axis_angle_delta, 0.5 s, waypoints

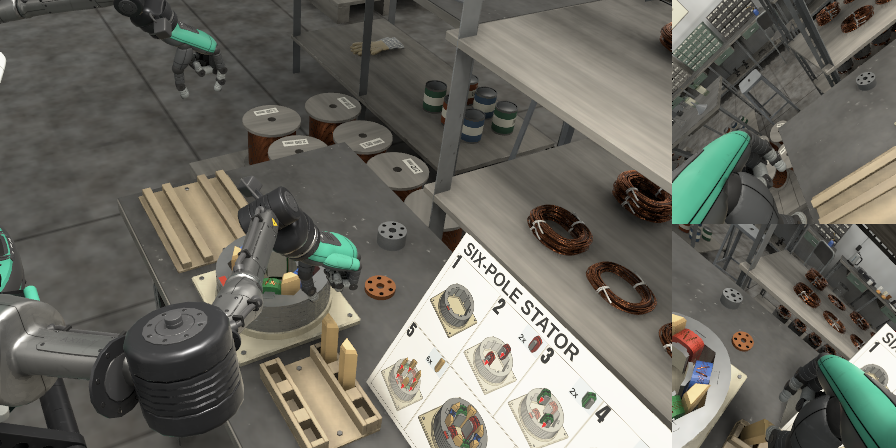R 543 -155 957, 0 1 -100, 100 4 0, 18, tips 15 24 124, 15 69 125, 7 45 72, -10 40 64, -22 39 59. L 527 334 1067, 1 0 -100, -100 -1 -1, 33, tips 15 -14 124, 15 -79 126, 7 -44 74, -10 -40 66, -22 -40 59. Camera 132 -879 1742, 39 68 -62, 88 -47 4

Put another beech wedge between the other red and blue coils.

right position: -0.4 -2.0 -4.5; rotation: -0.04 0.05 -1.00 2.9; gripper: 1.7; thumb: 0.0 0.0 0.0; index: 0.0 0.0 0.0; middle: 0.0 -0.1 0.2; ring: 0.0 0.0 0.1; little: 0.0 0.0 0.0
left position: 0.0 0.0 -0.1; rotation: 0.63 0.76 0.12 0.1; gripper: 3.3; thumb: 0.0 0.1 0.0; index: 0.0 0.0 0.0; middle: 0.0 0.0 -0.1; ring: 0.0 0.0 0.0; little: 0.0 0.0 0.0
